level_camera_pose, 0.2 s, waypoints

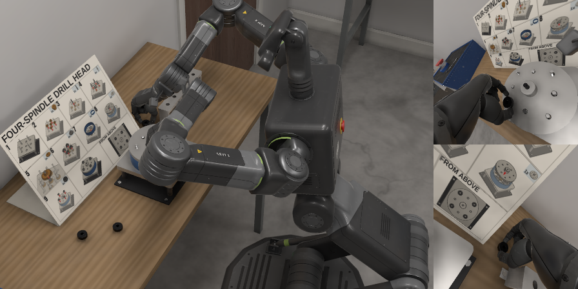R -232 1371 1568, 0 100 0, -92 0 39, 12, tips 15 28 124, 15 64 125, 6 45 63, -10 43 56, -22 41 51. L -153 1263 1309, 0 100 0, 96 0 29, 17, tips 12 -25 124, 19 -70 125, 6 -44 69, -10 -41 62, -21 -41 56. Camera 1391, 0 68 73, 100 0 0
R442843642500600500408500539012t500500500i500500500m500500500r500500500l500500500 L462816577500600500596500529017t500500500i500500500m500500500r500500500l500500500

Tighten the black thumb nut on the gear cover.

R442843642500600500408500539000t501510498i502491498l501499501 L462816577500600500596500529009t504493499i497508499l499500500
